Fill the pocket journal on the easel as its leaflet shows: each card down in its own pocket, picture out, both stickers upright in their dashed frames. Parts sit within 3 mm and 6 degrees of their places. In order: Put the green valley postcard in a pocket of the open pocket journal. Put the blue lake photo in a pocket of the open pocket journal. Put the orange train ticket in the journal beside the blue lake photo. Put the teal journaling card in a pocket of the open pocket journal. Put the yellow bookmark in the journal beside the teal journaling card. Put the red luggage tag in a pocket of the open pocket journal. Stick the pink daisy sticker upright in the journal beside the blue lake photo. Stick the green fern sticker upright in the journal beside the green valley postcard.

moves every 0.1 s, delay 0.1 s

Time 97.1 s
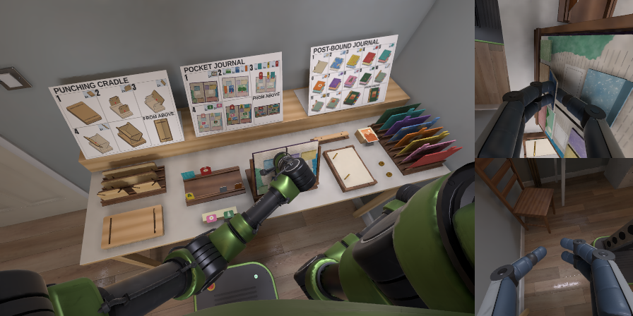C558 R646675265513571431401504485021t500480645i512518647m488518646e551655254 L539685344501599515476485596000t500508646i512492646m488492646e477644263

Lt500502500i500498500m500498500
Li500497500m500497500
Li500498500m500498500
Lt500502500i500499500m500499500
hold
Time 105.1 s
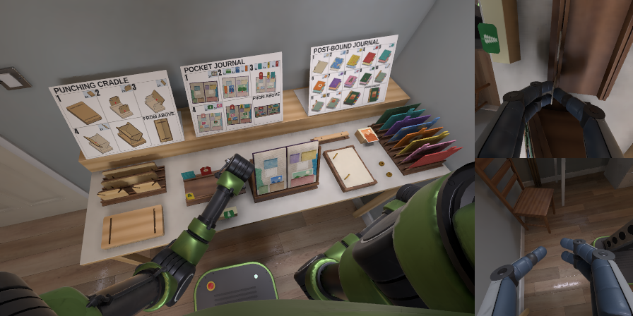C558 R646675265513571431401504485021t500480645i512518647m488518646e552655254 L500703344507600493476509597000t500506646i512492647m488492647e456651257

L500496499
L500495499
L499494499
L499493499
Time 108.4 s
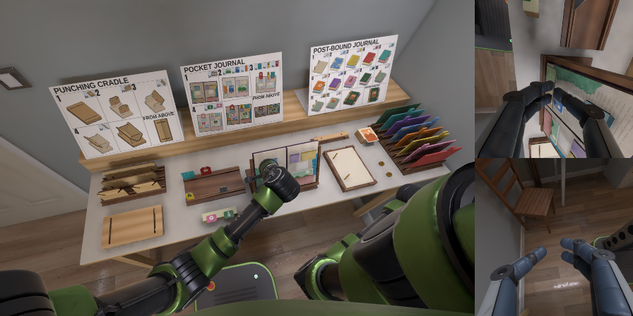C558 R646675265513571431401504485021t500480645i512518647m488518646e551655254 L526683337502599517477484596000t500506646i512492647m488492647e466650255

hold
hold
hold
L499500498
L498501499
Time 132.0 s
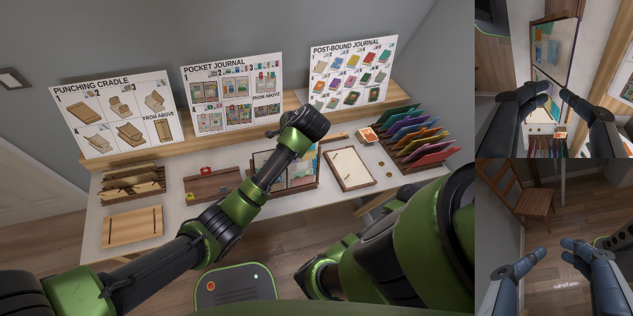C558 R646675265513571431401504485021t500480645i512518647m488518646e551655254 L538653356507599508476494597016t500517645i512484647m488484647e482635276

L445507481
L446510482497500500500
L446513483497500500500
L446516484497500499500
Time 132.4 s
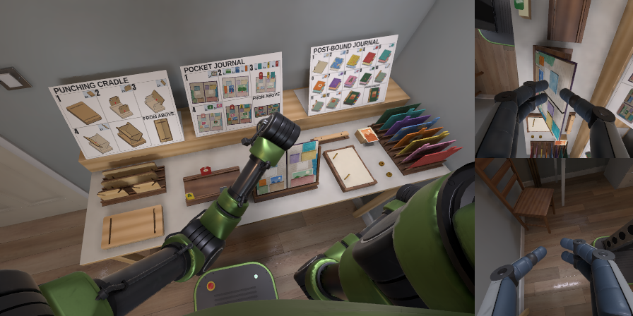C558 R646675265513571431401504485021t500480645i512518647m488518646e551655254 L520655350508600505476497597018t500518645i512483647m488483647e471643270

L446517485497500499500t500501500i500499500m500499500
L447518485
L447518484497500500500
L447519484497500500500
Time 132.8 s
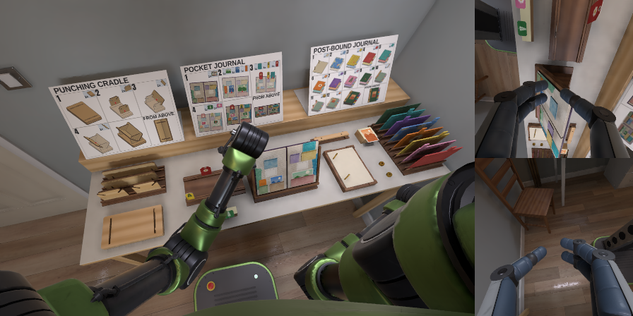C558 R646675265513571431401504485021t500480645i512518647m488518646e551655254 L503661345509600503476500597019t500519645i512483647m488483647e460649263

L446519484497500500500
L446519485497500500500
L447519485497500500500
L447520486
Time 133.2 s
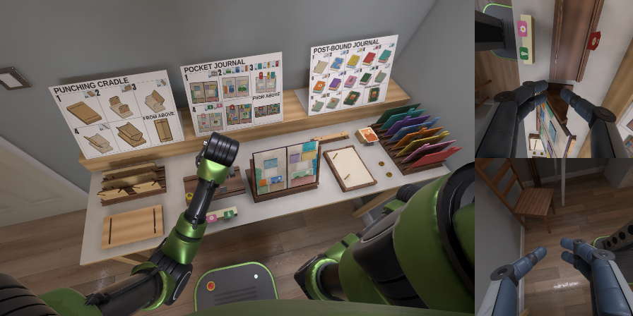C558 R646675265513571431401504485021t500480645i512518647m488518646e552655254 L484668340509600499476504597019t500519645i512482647m488482647e451653254

L448521486498500499500
L449521486498500499500
L450522485497500499500
L453523486
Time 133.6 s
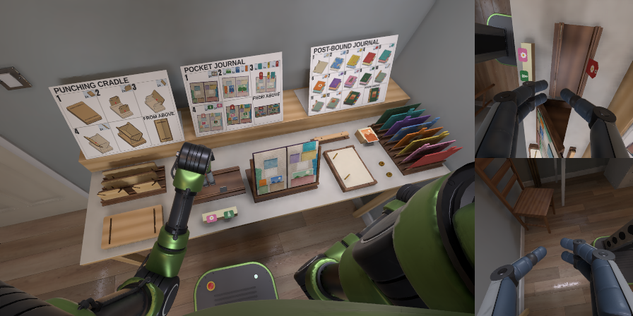C558 R646675265513571431401504485021t500480645i512518647m488518646e552655254 L469675336510599496476506597019t500519645i512482647m488482647e445655245

L458525488498500500500
L465527490
L472527493
L479526495
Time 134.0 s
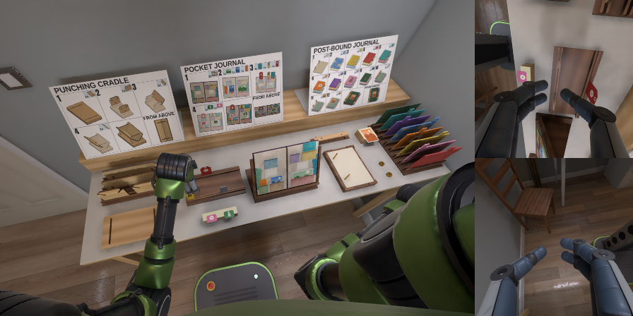C558 R646675266513571431401504485021t500480645i512518647m488518646e552655254 L455684333511599494476509597019t500519645i512482647m488482647e443655238

L485524496
L489520497
L493516498
L495510498500500500500
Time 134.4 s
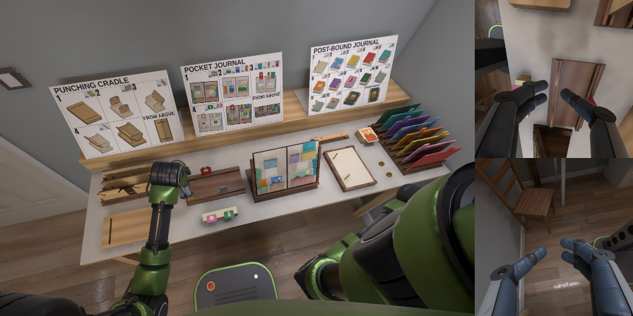C558 R646675266513571431401504485021t500480645i512518647m488518646e552655254 L451691332511599494477509597019t500519645i512482647m488482647e442655235

hold
hold
hold
hold
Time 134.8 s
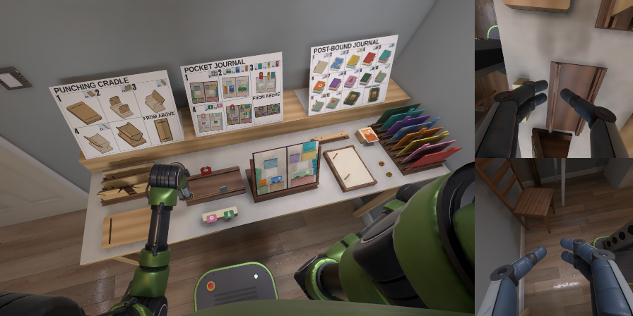C558 R646675266513571431401504485021t500480645i512518647m488518646e552655254 L450693332511599494476509597019t500519645i512482647m488482647e442655235

hold
hold
L500500499
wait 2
L500502499
L500506499
L500510499t500497499i500503499m500503499
L500513499t500497500i500503500m500503500
L500514499t500498499i500502499m500502499
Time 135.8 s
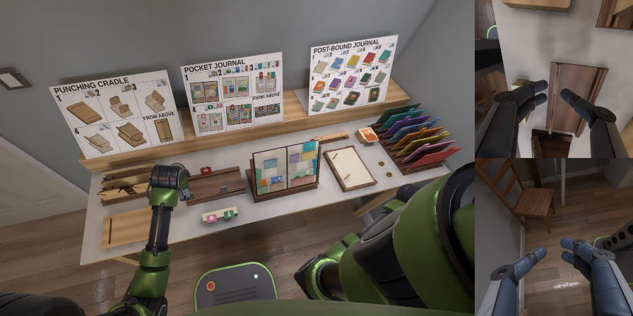C558 R646675266513571431401504485021t500480645i512518647m488518646e552655254 L451695332511599494476509597016t500517645i512484646m488484646e442655234

L500514498t500498500i500502500m500502500
L500513499
L500510499t500499501
Lt500499500i500501500m500501500
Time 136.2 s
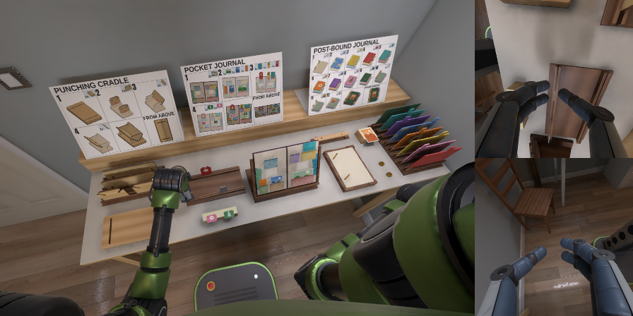C558 R646675266513571431401504485021t500480645i512518647m488518646e552655254 L451699332511599493476509597012t500515645i512486646m488486646e442655233

L499503499t500501500i500499500m500499500
Lt500500501i500500501m500500501
Lt500500501
hold
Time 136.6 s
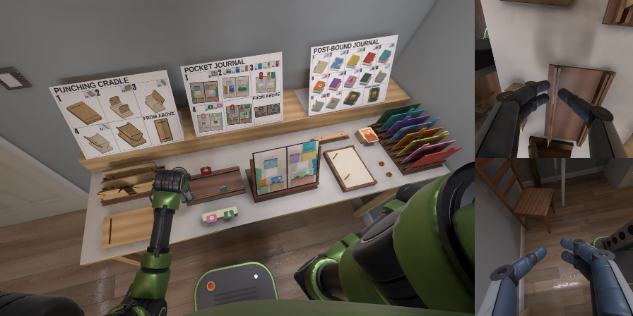C558 R646675266513571431401504485021t500480645i512518647m488518646e552655254 L451701332511599494476509597012t500515646i512486647m488486647e442655233

Lt500494500i500506500m500506500
hold
Lt500494499i500506499m500506499
Lt500494499i500506499m500506499
Lt500497499i500503499m500503499
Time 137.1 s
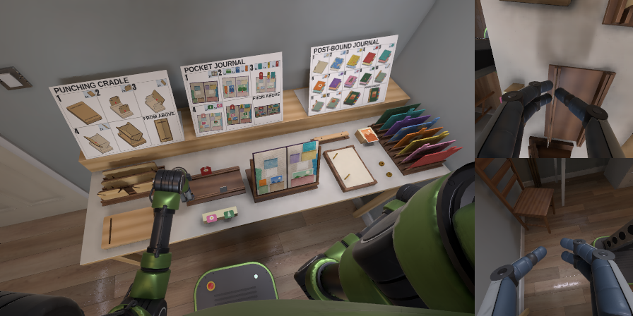C558 R646675266513571431401504485021t500480645i512518647m488518646e552655254 L451701332511599494476509597000t500509646i512492647m488492647e442655233

Lt500495497i500504498m500504498
hold
Lt500494498m500504499
Li500504499m500504499
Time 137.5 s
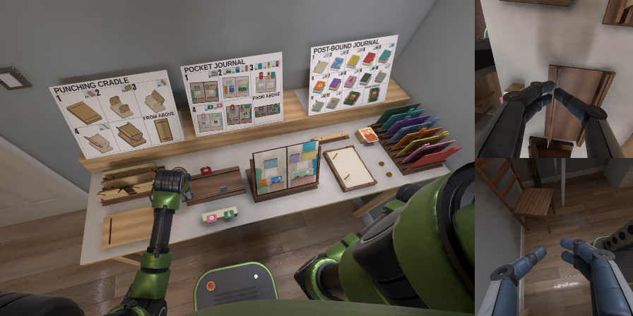C558 R646675266513571431401504485021t500480645i512518647m488518646e552655254 L451701332511599494476509597000t500507645i512493646m488493647e442655233

hold
L500499499t500495498
L500498499
L500497499
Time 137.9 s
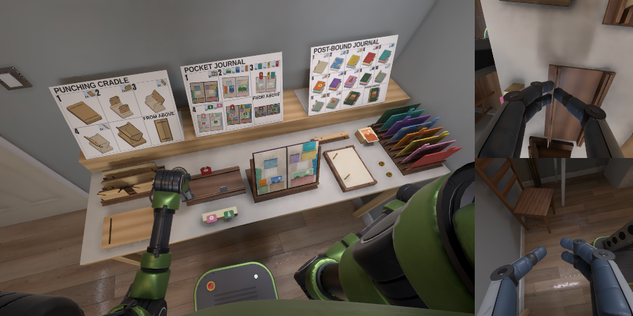C558 R646675266513571431401504485021t500480645i512518647m488518646e552655254 L451701332511599494476509597000t500507645i512493647m488493647e442655233

L499496499
L499496499
L499495499
L499495499
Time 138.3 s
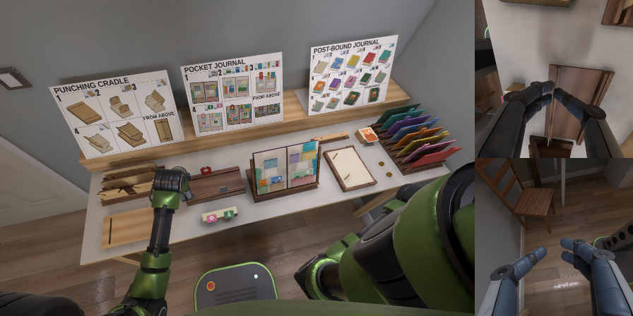C558 R646675266513571431401504485021t500480645i512518647m488518646e552655254 L451700332511599494476509597000t500507645i512493647m488493647e442655233

L499494499
L499494499
L499494499
L499494499
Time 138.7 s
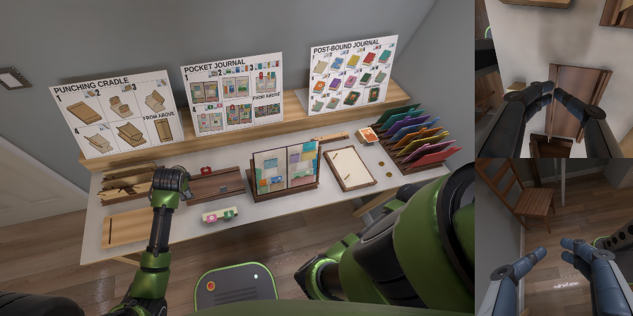C558 R646675266513571431401504485021t500480645i512518647m488518646e552655254 L450698332511599494476509597000t500507645i512493647m488493647e442655234

L499493499
L500492499
L500490499
L501488499
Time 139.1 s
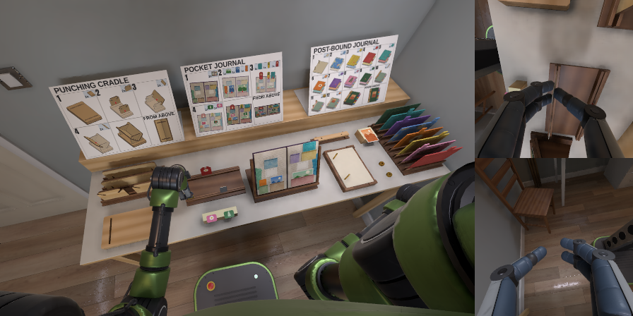C558 R646675266513571431401504485021t500480645i512518647m488518646e552655254 L450695332511599494476509597000t500507645i512493647m488493647e442655234

L502483499
L504479500
L506474501
L510470502
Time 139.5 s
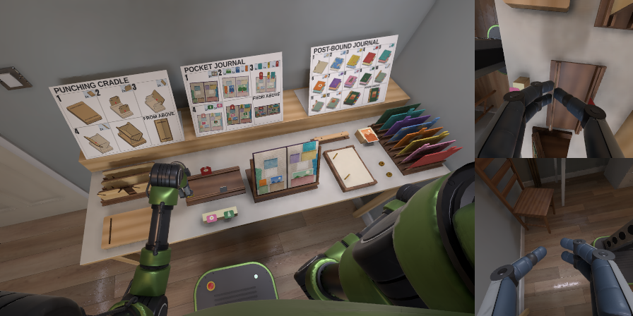C558 R646675266513571431401504485021t500480645i512518647m488518646e552655254 L452688333511599494476509597000t500507645i512493647m488493647e443655236

L516468502
L522467503
L528468503501500500500
L534468505
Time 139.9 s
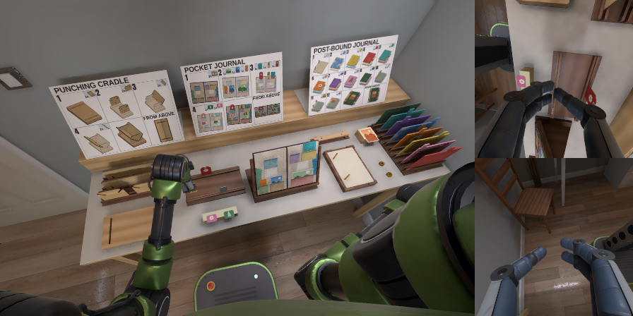C558 R646675266513571431401504485021t500480645i512518647m488518646e552655254 L458679334511599494476508597000t500507645i512493647m488493647e444655241

L540469506501500500500
L544470508502500501500
L547472509
L549474509502500500500
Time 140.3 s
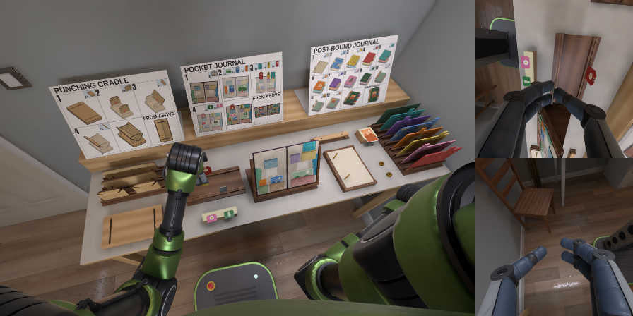C558 R646675266513571431401504485021t500480645i512518647m488518646e552655254 L472669337509599496476506597000t500507645i512493647m488493647e447654249

L550475508
L550477507502500500500
L549478507
L549479509502500500500
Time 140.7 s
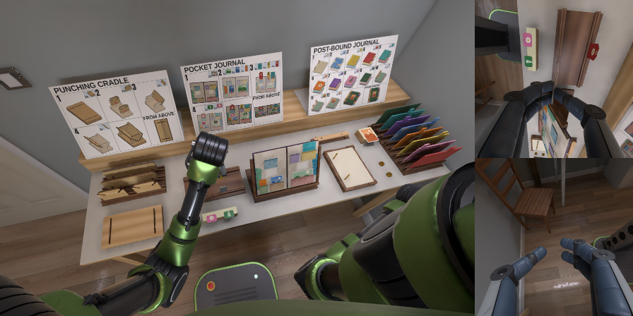C558 R646675265513571431401504485021t500480645i512518647m488518646e552655254 L488662339509600498476504597000t500507645i512493647m488493647e454651258

L550482511
L551484511502500500500
L552486511502500500500
L553487511
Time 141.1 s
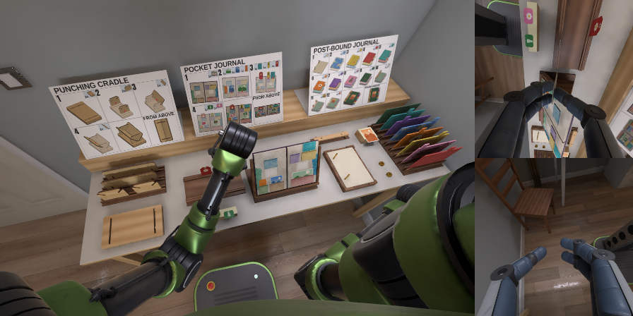C558 R646675265513571431401504485021t500480645i512518647m488518646e551655254 L507656344509600500476502597000t500507645i512493647m488493647e464647266

L553487511502500500500
L553487511502500500500
L553488511
L553489512502500500500
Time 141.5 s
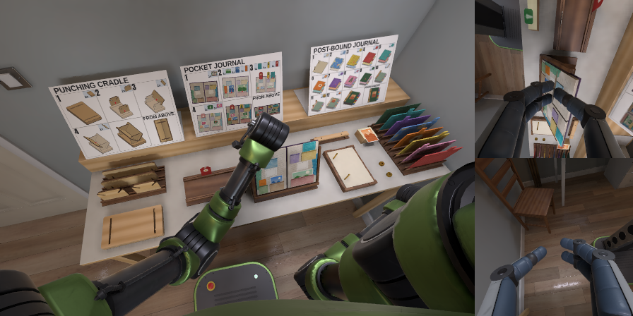C558 R646675265513571431401504485021t500480645i512518647m488518646e551655254 L525652348508600501476501597000t500507645i512493647m488493647e474641272

L552492513503500500500
L550494513503500500500
L547497513503500500500
L544499513503500500500
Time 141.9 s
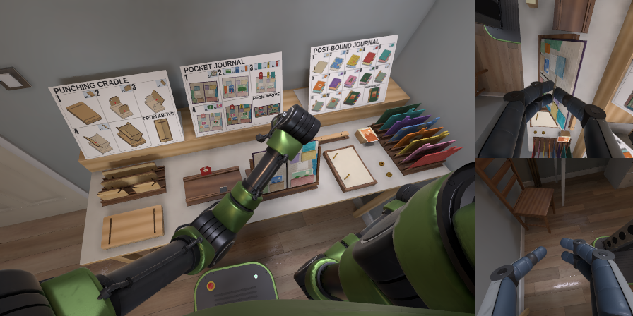C558 R646675265513571431401504485021t500480645i512518647m488518646e551655254 L539651352507600504476498597000t500507645i512493647m488493647e485633277

L539503513503500500500
L534505513
L526507512502500499500
L519508511
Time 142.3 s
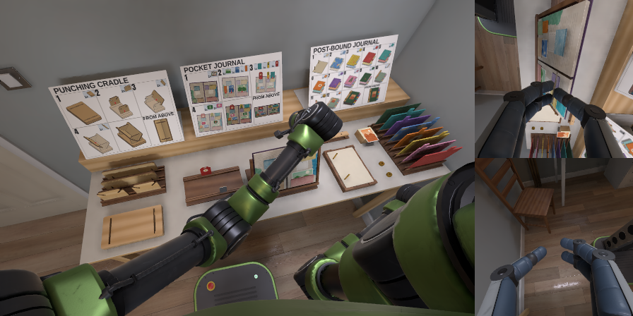C558 R646675265513571431401504485021t500480645i512518647m488518646e551655254 L551652357507600506476496597000t500507645i512493647m488493647e492626281

L513509509
L508508508
L504505505
hold
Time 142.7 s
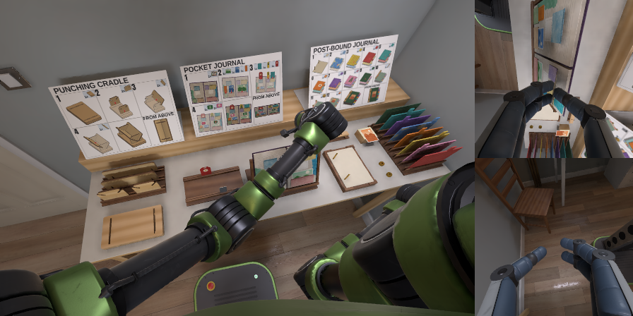C558 R646675265513571431401504485021t500480645i512518647m488518646e551655254 L555655360508600506476496597000t500507645i512493647m488493647e494623282

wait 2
L499500499
hold
L499501500
L499502500
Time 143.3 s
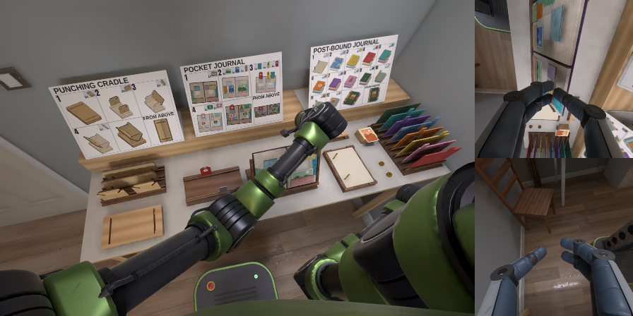C558 R646675265513571431401504485021t500480645i512518647m488518646e551655254 L555656361508599507476495597000t500507645i512493647m488493647e494623282

L498504501
L498505501
L498505501t500496499i500505498m500505498
L499505501
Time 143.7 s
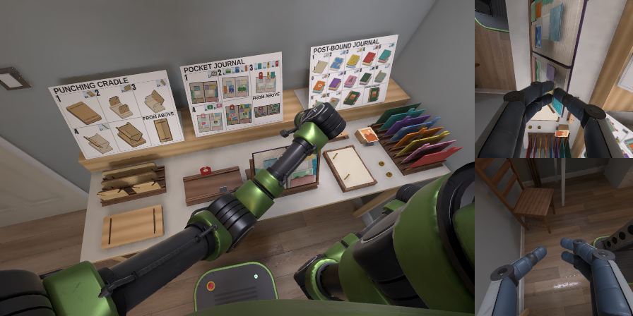C558 R646675265513571431401504485021t500480645i512518647m488518646e551655254 L555657361508599507476495597000t500507645i512493647m488493647e493623283

L499504502
L499503502
L498502503
L497502504
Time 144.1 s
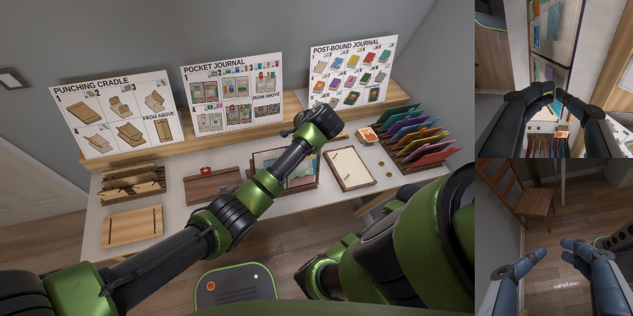C558 R646675265513571431401504485021t500480645i512518647m488518646e551655254 L555658363508599507476495597000t500508646i512493646m488493646e494623283

L497503504
L497503504
L498502503
hold
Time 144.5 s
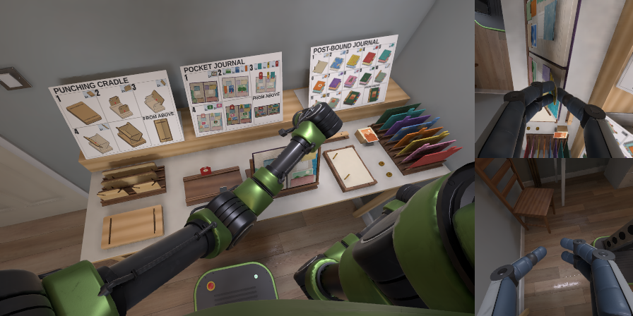C558 R646675265513571431401504485021t500480645i512518647m488518646e551655254 L554659364508599507476495597000t500508646i512493646m488494646e493622284

hold
hold
hold
hold
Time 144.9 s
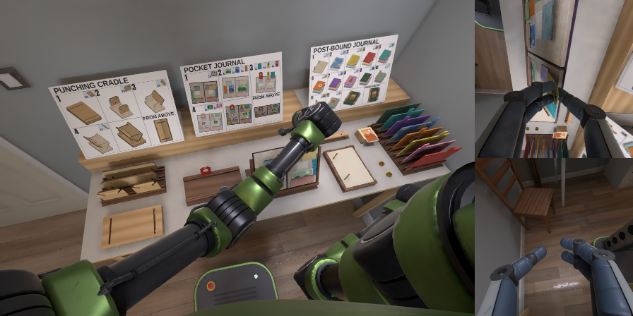C558 R646675265513571431401504485021t500480645i512518647m488518646e551655254 L554659365508599507476495597000t500508646i512494646m488494646e493622284

L499501499
L498501499
L498501500
L497501500t500496498i500502499m500502499
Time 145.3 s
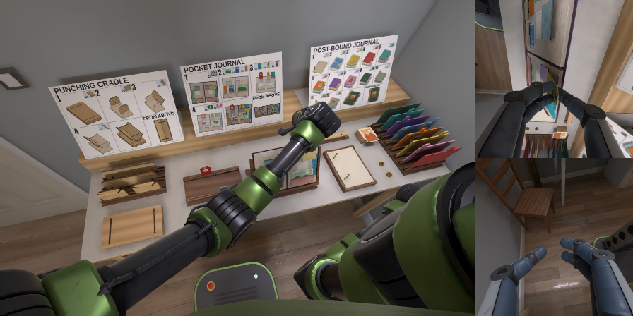C558 R646675265513571431401504485021t500480645i512518647m488518646e551655254 L554659365508599507476495597000t500508646i512494646m488494646e493622284

Lt500498500i500501500m500501500
L498501499t500501500i500499500m500499500
Lt500502500i500498500m500498500
Lt500503499i500496500m500496500
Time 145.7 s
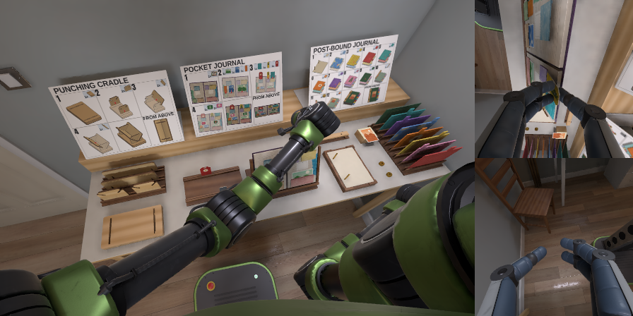C558 R646675265513571431401504485021t500480645i512518647m488518646e551655254 L554660365508599507476496597001t500510647i512492646m488493646e493622284

hold
Lt500502500i500498500
hold
hold
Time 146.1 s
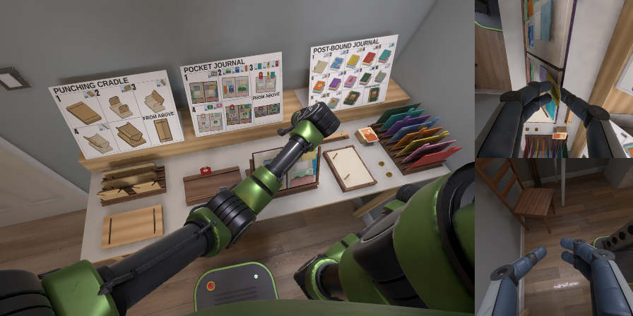C558 R646675265513571431401504485021t500480645i512518647m488518646e551655254 L554660365508599507476495597006t500513646i512489646m488490646e493622284

Lt500500499
hold
L499497499
L499495500m500499500
L499492501t500499500
L498491502t500500501i500499500
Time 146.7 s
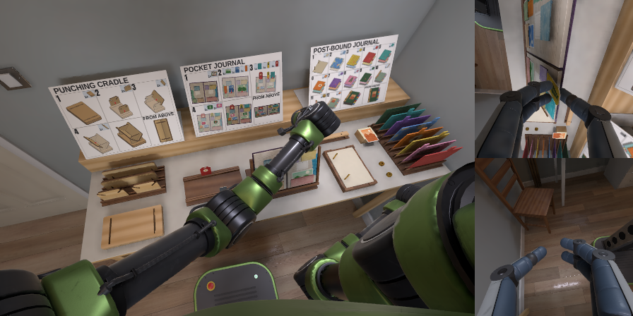C558 R646675265513571431401504485021t500480645i512518647m488518646e551655254 L554659366508599507476495597006t500512645i512489646m488489646e493622285

L498490502
L498489500t500501500i500498500m500499500
L499489497
L500489495t500502499i500498500m500498500
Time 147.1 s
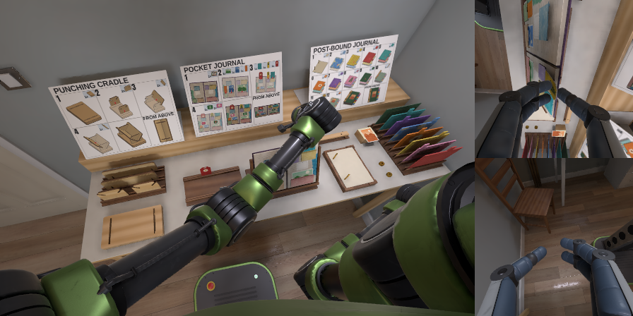C558 R646675265513571431401504485021t500480645i512518647m488518646e551655254 L553656366508599507476495597008t500513646i512488646m488488646e493621285

L500490493
L501491493m500498500
L501492493t500501500i500499500
L501494494
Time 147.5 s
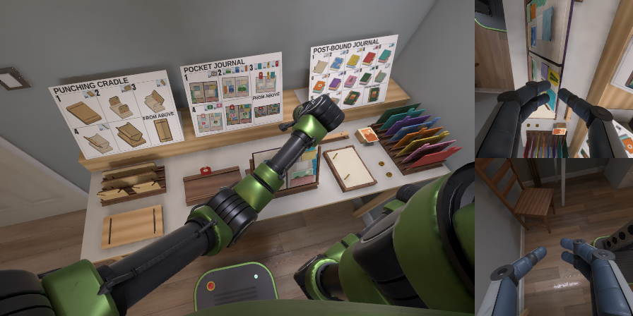C558 R646675265513571431401504485021t500480645i512518647m488518646e551655254 L554653364508599507476495597011t500515645i512487646m488486646e494621285

L500495495
hold
hold
hold
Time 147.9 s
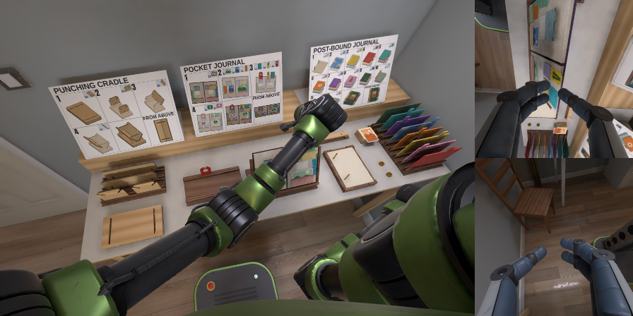C558 R646675265513571431401504485021t500480645i512518647m488518646e551655254 L554652363508599507476495597012t500515645i512486646m488486646e494621284

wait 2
L494498498
L489497497
L482497495
L478497495t500501500i500499500m500499500
L472498495499500500500
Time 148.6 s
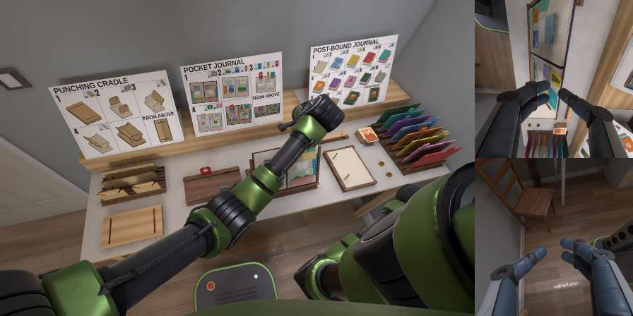C558 R646675265513571431401504485021t500480645i512518647m488518646e551655254 L550651362508599507476495597012t500515645i512486646m488486646e491624283

L468498495i500499500m500499500
L463500496498500500500
L459502497t500501500i500499500m500499500
L456506498498500500500
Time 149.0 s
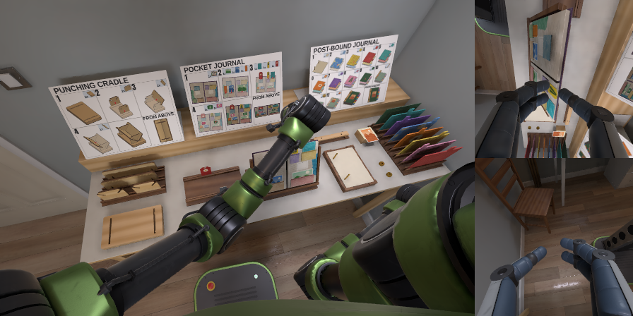C558 R646675265513571431401504485021t500480645i512518647m488518646e551655254 L539651362508600505476497597014t500516645i512485646m488485646e485630282

L453509498498500500500t500501500i500499500m500499500
L452511498498500500500i500499500m500499500
L451513499498500500500t500501500i500499500m500499500
L451514500498500500500i500499500m500499500
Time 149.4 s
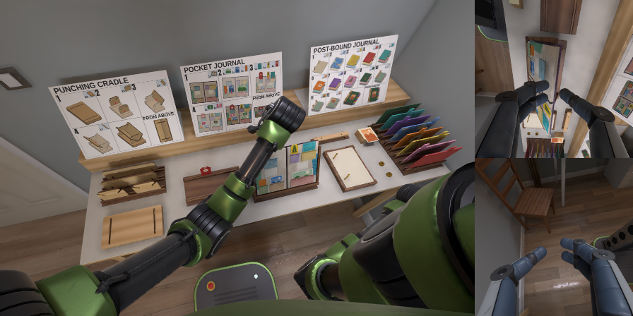C558 R646675265513571431401504485021t500480645i512518647m488518646e551655254 L524655361508600503476499597016t500517645i512484647m488484647e476636280

L450516501498500500500t500501500i500499500m500499500
L450516502498500499500i500499500m500499500
L450516502498500499500t500501500i500499500m500499500
L451515503498500499500i500499500m500499500
